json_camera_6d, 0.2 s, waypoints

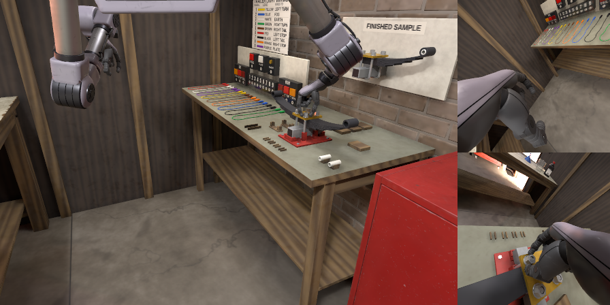R 312 -159 1235, 1 92 40, -94 -14 33, 9, tips 15 30 124, 22 63 125, 5 43 74, -11 40 66, -27 38 60. L -448 -307 1187, 0 91 42, 0 42 -91, 38, tips 15 -10 115, 24 -82 117, 5 -43 74, -11 -40 66, -27 -38 59. Base. Camera 1353, -1 -91 -41
{"right": {"position": [0.312, -0.159, 1.235], "rotation": [-0.354, 0.376, -0.856, -0.935, -0.136, 0.327], "gripper": 0.009, "thumb": [0.015, 0.030, 0.124], "index": [0.022, 0.063, 0.125], "middle": [0.005, 0.043, 0.074], "ring": [-0.011, 0.040, 0.066], "little": [-0.027, 0.038, 0.060]}, "left": {"position": [-0.448, -0.307, 1.187], "rotation": [1.000, -0.003, 0.000, 0.002, 0.416, -0.910], "gripper": 0.038, "thumb": [0.015, -0.010, 0.115], "index": [0.024, -0.082, 0.117], "middle": [0.005, -0.043, 0.074], "ring": [-0.011, -0.040, 0.066], "little": [-0.027, -0.038, 0.059]}, "base": [0.000, 0.000, 0.000]}

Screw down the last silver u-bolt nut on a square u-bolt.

{"right": {"position": [0.309, -0.160, 1.235], "rotation": [-0.121, 0.392, -0.912, -0.993, -0.047, 0.112], "gripper": 0.006, "thumb": [0.015, 0.030, 0.124], "index": [0.022, 0.061, 0.125], "middle": [0.005, 0.044, 0.074], "ring": [-0.011, 0.040, 0.066], "little": [-0.027, 0.038, 0.060]}, "left": {"position": [-0.449, -0.308, 1.187], "rotation": [1.000, -0.005, -0.001, 0.001, 0.416, -0.910], "gripper": 0.038, "thumb": [0.016, -0.010, 0.115], "index": [0.024, -0.082, 0.117], "middle": [0.005, -0.043, 0.074], "ring": [-0.011, -0.040, 0.066], "little": [-0.027, -0.038, 0.059]}, "base": [0.000, 0.000, 0.000]}
